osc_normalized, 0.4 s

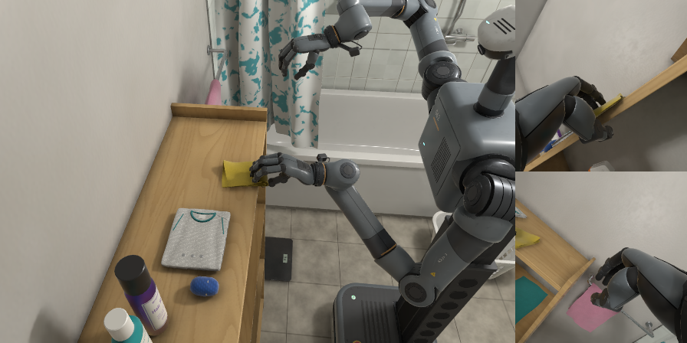R 532 -199 135, 41 8 -91, 89 16 42, 25, tips 17 26 124, 25 67 124, 6 68 124, -14 68 121. L 596 106 -2, 85 15 -50, -49 -10 -87, 43, tips 17 -17 124, 26 -76 125, 6 -77 125, -15 -75 121. Camera 534 798 724, 7 -70 -71, -100 -10 0

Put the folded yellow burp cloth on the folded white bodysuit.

[0.000, 0.000, 0.000, 0.000, 0.000, 0.000, 0.48, 0.000, 0.000, 0.000, 0.000, 0.000, 0.000, 0.000, 0.000, 0.000, 0.000, 0.000, 0.000, -0.019, -0.004, 0.021, 0.000, 0.000, 0.000, 0.44, 0.000, -0.047, 0.000, -0.004, 0.043, 0.000, 0.000, 0.037, 0.000, 0.003, 0.036, 0.000]
